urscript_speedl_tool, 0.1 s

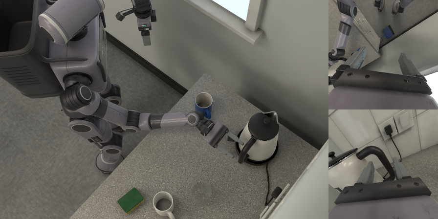R 187 1606 589, 76 0 -65, -63 27 -73, 54. L -154 1383 1005, 0 100 0, -7 0 100, 94. Camera 1756, -5 90 43, 100 6 0

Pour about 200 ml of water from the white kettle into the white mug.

speedl(in_tool([-0.005, -0.002, 0.117, 0.00, 0.00, 0.00]), a=5) # right
rq_move(108) # right
speedl(in_tool([0.000, 0.000, 0.000, 0.00, 0.00, 0.00]), a=5) # left
rq_move(0) # left
